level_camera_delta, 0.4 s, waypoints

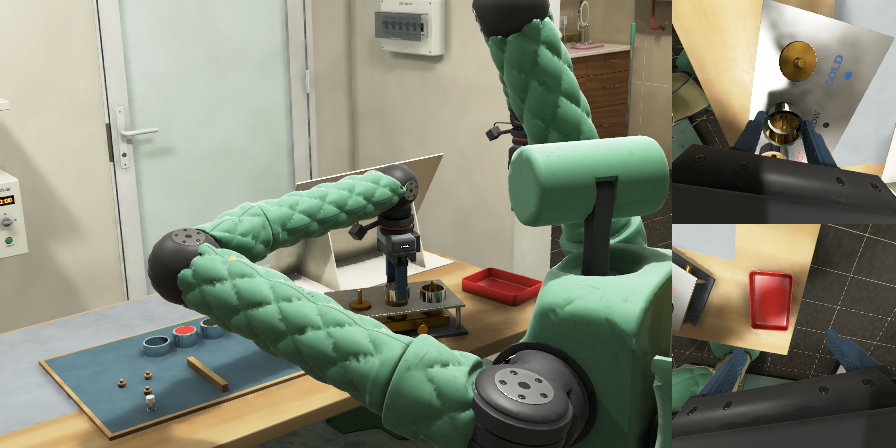R 390 524 1878, 0 100 0, 48 0 87, 110. L 99 644 1673, 0 100 0, -23 0 97, 50. Camera 737, -1 29 96, 100 3 0

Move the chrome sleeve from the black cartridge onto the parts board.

R500500500 L497445501500500500490
